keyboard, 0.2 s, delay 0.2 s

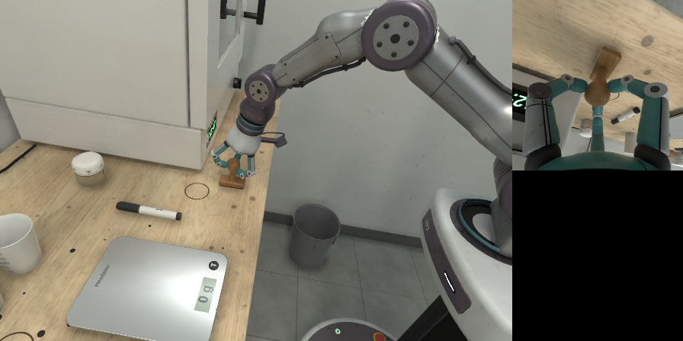R -3 456 566, -22 97 12, -28 5 -96, 27, tips 0 -21 110, 18 10 110, -17 10 110. Camera 509, 7 63 77, 99 -12 0

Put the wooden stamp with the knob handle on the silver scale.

> r12 x15 thumb 0 1 1
